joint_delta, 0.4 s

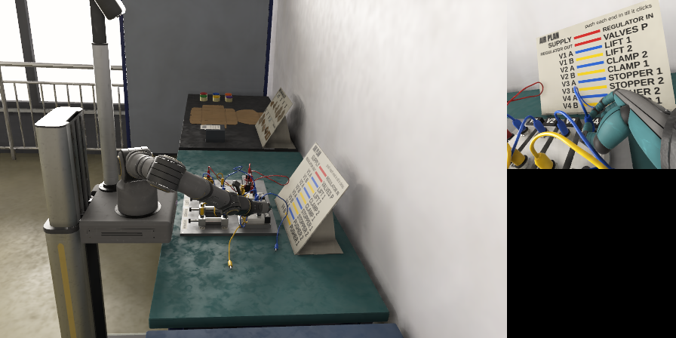R joints 68 72 59 124 -43 -12 28, 487 104 84, 8 84 -54, 99 -13 -5, 2, tips 14 28 91, 15 47 93, 5 38 53. Torso joints 593. Base. Camera 299 -1295 832, 10 92 -39, 99 -9 6

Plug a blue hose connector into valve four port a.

R497510493494495498496498t502511495i503489493m500500500 B500500500
